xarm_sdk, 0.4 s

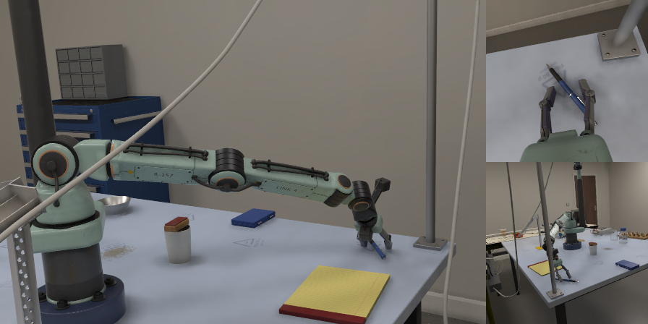R 630 116 769, 42 55 -72, 80 -60 0, 42. Camera 141 -987 1211, 18 96 -20, 98 -19 -6
arm.set_servo_cartesian([629.9, 115.7, 769.4, -179.9, -43.9, 52.8])
arm.set_gripper_position(388)

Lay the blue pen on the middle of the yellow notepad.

arm.set_servo_cartesian([629.9, 115.6, 769.3, -180.0, -43.9, 52.8])
arm.set_gripper_position(18)
